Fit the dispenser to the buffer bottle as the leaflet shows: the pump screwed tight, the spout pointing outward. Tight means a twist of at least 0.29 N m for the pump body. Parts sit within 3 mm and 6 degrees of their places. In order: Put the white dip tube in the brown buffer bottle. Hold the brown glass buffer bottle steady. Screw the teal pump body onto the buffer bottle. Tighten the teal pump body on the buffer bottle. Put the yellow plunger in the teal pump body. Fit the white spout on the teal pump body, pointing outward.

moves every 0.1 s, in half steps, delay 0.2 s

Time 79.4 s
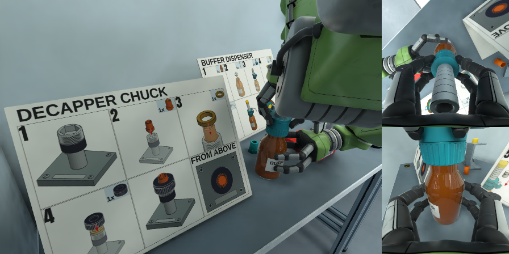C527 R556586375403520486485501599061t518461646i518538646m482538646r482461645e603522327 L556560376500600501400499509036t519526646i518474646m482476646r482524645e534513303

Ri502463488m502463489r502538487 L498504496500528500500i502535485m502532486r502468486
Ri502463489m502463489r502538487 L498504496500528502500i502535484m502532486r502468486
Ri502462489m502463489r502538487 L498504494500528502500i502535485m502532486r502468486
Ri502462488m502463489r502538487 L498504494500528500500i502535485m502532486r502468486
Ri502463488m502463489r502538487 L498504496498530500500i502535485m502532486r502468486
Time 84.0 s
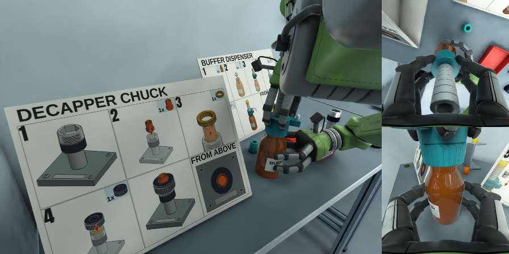C527 R556586375403520486486501599061t518461646i518538646m482538646r482461645e603522327 L557561374502600500562499579036t519526646i518474646m482476646r482524645e533507302

Ri502462489m502462489r502538487 L496502496500528502500i502535485m503532486r502468486
Ri502462489m502462489r502538487 L498504496500528500500i502535484m503532486r503468486
Ri502462489m502462489r502538487 L498504498500528500500i502535484m503532486r503468486
Ri502462489m502462489r502538487 L496504498500530500500i502535485m503532486r503468486
Ri502462488m502462489r502538487 L496504498500530500500i503535485m503532486r503468486
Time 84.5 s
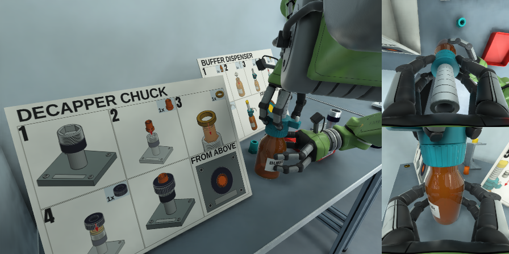C527 R556586375403520486485501599061t518461646i518538646m482538646r482461645e603522327 L556561374501600500580499560036t519526646i518474646m482476646r482524645e533506302

Ri502462488m502462489r502538487 L496502498500528500500i503535485m503532486r503468486
Ri502462488m502462489r502538487 L498502498500528502500i503535485m503532486r503468486
Ri502462488m502462489r502538487 L498504498500530502500i503535484m503532486r503468486
Ri502462488m502462489r502538487 L498504498500530500500i503535485m503532486r503468486
Ri502462488m502462489r502538487 L496502496500528500500i503535485m503532486r503468486
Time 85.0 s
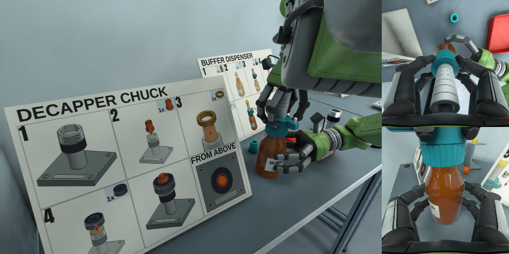C527 R556586376403520486486501599061t518461646i518538646m482538646r482461645e603522327 L556561374501600499594499535036t519526646i518474646m482476646r482524645e534505302

Ri502462488m502462489r502538487 L496502498500528500500i503535485m503532486r503468486
Ri502462488m502462489r502538487 L498502498500528500500i503535485m503532486r503468486
Ri502462488m502462489r502538487 L498502498500528500500i503535485m503532486r503468486
Ri502462488m502462489r502538487 L498502498500530500500i503535485m503532486r503468486
Ri502462488m502462489r502538487 L496504498500530500500i503535485m503532486r503468486
